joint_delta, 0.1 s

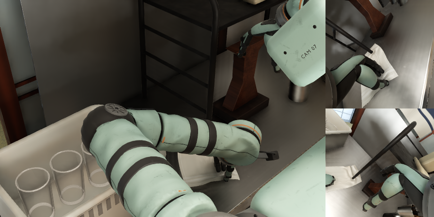R joints 73 99 -34 140 117 -98 95, 387 -261 1112, 0 0 -100, 100 0 0, 81, tips 13 -10 103, 18 89 104, 3 90 105. L joints 100 13 -96 107 67 -83 125, 360 -139 863, 0 0 -100, -87 49 0, 19, tips 12 -22 105, 17 -54 105, 3 -54 105. Torso joints 230. Camera -101 474 1604, 60 -54 -59, -67 -74 -1

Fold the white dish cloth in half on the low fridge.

R500500500499500500499500 L497496499491496504496490t500493499i500505500m500505500
